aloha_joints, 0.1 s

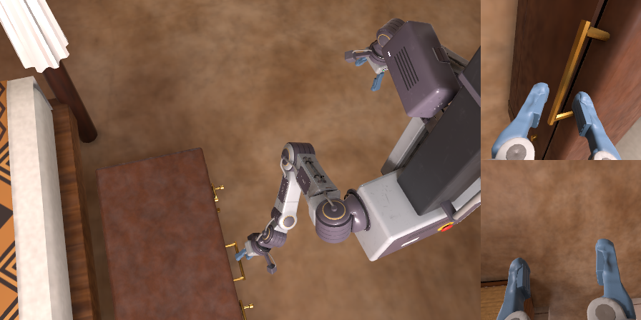R joints 169 -3 35 81 14 -82 109, 357 -36 944, 8 9 -99, 100 3 8, 72. L joints 73 -9 -22 117 18 41 18, 155 416 408, 10 53 -84, 13 83 54, 27. Torso joints 180. Base. Camera -267 635 2131, 40 -18 -90, -40 -92 1
[1.276, -0.155, -0.389, 2.045, 0.315, 0.712, 0.316, 0.38, 2.957, -0.055, 0.611, 1.417, 0.243, -1.425, 1.900, 1.00, 0.180, 0.000, 0.000, 0.000]

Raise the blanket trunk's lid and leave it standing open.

[1.174, -0.099, -0.416, 1.911, 0.300, 0.694, 0.279, 0.38, 2.957, -0.056, 0.610, 1.415, 0.243, -1.426, 1.900, 1.00, 0.180, 0.000, 0.000, 0.000]
